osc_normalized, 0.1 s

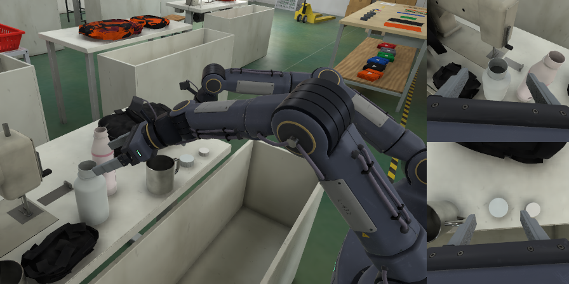R 708 -60 113, 29 0 -96, -1 -100 0, 74. L 723 268 200, 74 42 -53, 50 -87 0, 98. Camera 205 695 647, 41 -75 -52, -84 -53 9

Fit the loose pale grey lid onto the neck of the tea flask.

[0.001, 0.001, -0.019, 0.000, 0.000, 0.000, -0.35, 0.005, 0.003, -0.026, 0.004, -0.026, -0.001, -0.79]
